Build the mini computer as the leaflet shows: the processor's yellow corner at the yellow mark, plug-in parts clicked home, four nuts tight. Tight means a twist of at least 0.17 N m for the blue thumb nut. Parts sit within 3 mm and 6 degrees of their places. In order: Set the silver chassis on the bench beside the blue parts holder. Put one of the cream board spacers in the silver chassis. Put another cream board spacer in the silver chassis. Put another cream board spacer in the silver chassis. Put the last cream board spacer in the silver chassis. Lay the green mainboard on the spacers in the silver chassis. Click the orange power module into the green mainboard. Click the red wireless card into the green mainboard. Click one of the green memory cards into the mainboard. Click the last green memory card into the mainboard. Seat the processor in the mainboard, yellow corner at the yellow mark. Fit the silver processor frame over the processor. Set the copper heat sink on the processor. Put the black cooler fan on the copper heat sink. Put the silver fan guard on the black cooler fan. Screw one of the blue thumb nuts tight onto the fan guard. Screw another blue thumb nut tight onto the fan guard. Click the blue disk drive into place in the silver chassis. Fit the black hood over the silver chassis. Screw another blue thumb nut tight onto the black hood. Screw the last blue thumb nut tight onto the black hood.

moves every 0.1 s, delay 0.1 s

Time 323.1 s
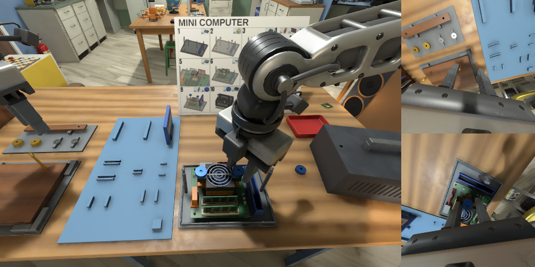C544 R515574303500600501563501422030e586504303 L412558318500600499587500452044e373511258 E494545

R500500501500488500500
R500500500500467500500
R500500500500453500500
R500500500500448500500e501505501
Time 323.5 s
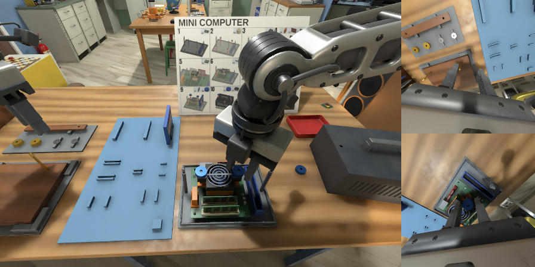C544 R515574303500600501584501445030e586506303 L412558318500600499587500452044e373511258 E494545

R500500500500447500500
R500500500500447500500
R500500500500447500500
R499500500500447500500
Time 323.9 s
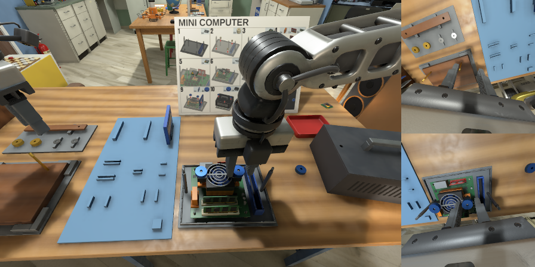C544 R515574303500600500598500520030e587509304 L412558318500600499587500452044e373511258 E494545

R500500500500447500500e500504501
R500500500500447500500
R500500500500448500500
R500500500500448500500
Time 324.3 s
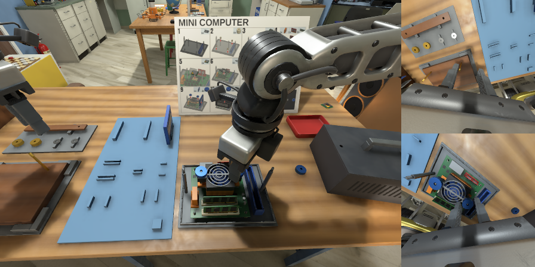C544 R515574303499600500556500583030e587511304 L412558318500600499587500452044e373511258 E494545

R500500500500447500500e501504501
R500500500500447500500
R500500500500447500500
R500500500500447500500
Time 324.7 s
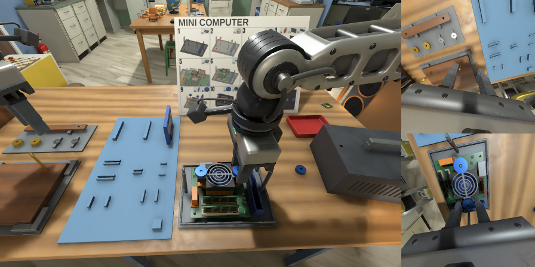C544 R515574303500600500482500598030e587514305 L412558318500600499587500452044e373511258 E494545

R501500500500448500500e502503500
R501500500500448500500
R500500500500447500500
R500500500500447500500
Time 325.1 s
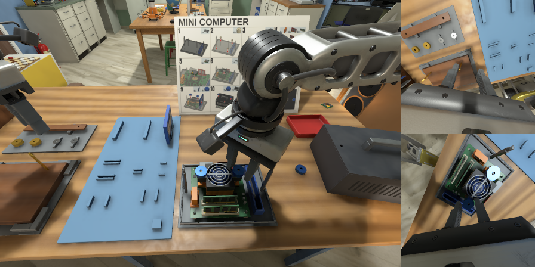C544 R515574303500600500418500557030e587516305 L412557318500600499587500452044e373511258 E494545

R500500500500447500500
R500500500500447500500e499503501
R500500500500447500500
R499500500500448500500
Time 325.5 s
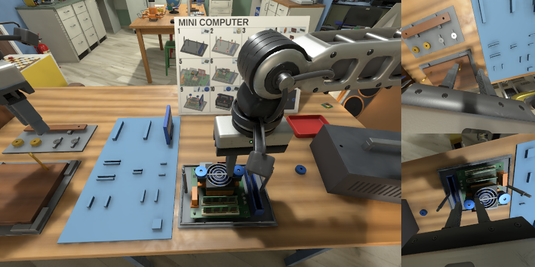C544 R515574302500600500401500483030e587519306 L412558318500600500587500451044e373512258 E494545

R500500500500448500500
R500500500500447500500e500502500
R500500500500447500500
R500500500500447499500
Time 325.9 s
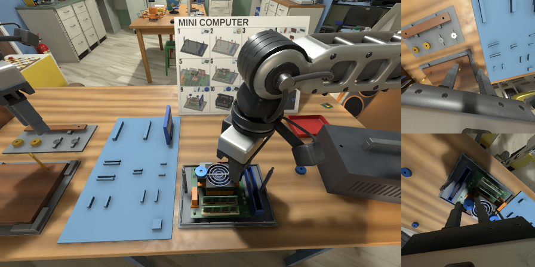C544 R515574302500600500442500419030e587520306 L412558318500600499587500452044e373511258 E494545

R500500500500459499500
R500500500500480500500
hold
hold
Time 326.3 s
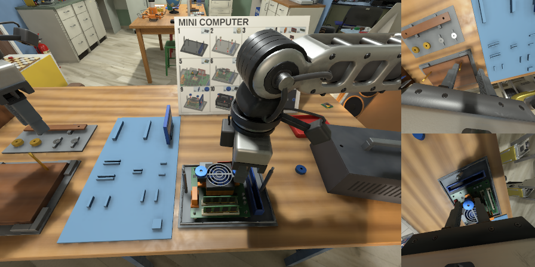C544 R515574302501600500485500401030e587522307 L412557318500600499587500452044e373511258 E494545

R500500500500500500470
hold
hold
hold
R500500500500513500500
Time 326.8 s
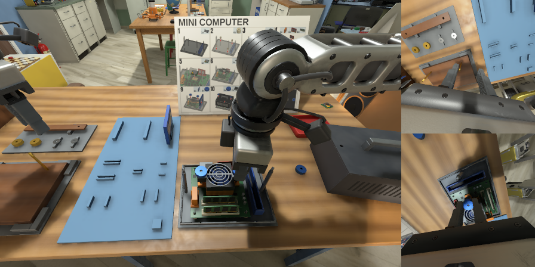C544 R515574302501600500485500401021e587522307 L412558318500600499587500452044e373511258 E494545

R500500500500535500500e501494499
R500500500500551500500
R500500501500556500500
R500500501500557500500
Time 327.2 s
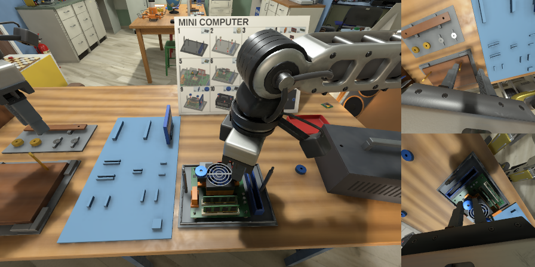C544 R515574302501600500445500417021e587520306 L412557318500600499587500452044e373511258 E494545

R500501501500557500500e500494499
R500501502500557500500
R501500501500557500500
R501500502500558500500
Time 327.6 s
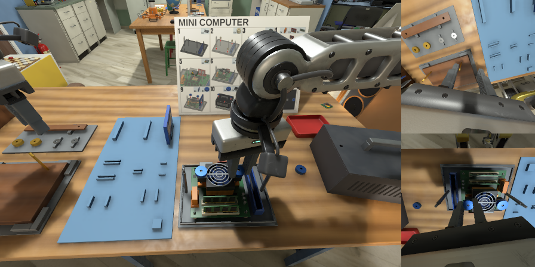C544 R515574302500600499401500484021e587518306 L412557318500600500587500452044e374511258 E494545

R501500502500558499500e500493499
R501500502500557499500
R502500501500557499500
R502500501500558499500e501493498
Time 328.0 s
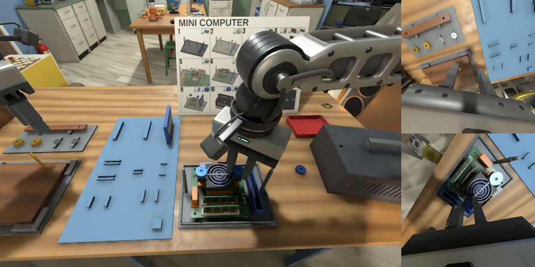C544 R515574302499600499422500563021e587517306 L412558318500600500587500452044e374511258 E494545

R502501501500558499500
R502501501500557499500
R503500501500557499500e500492498
R503500501500558499500
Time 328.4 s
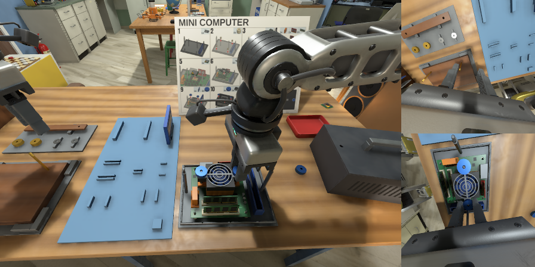C544 R515574303499600500495500600021e587514305 L412558318500600499587500452044e374511258 E494545

R503500500500558499500
R503500500500558499500
R503500500500557499500e500492498
R503500500499557500500
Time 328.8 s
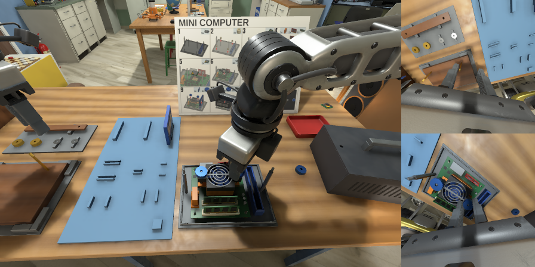C544 R515574303499600501571500571021e587512305 L412558318500600499587500452044e374511258 E494545

R502500499499558500500e499490497
R502500499500559499500
R502501499500558499500
R502501499499558500500
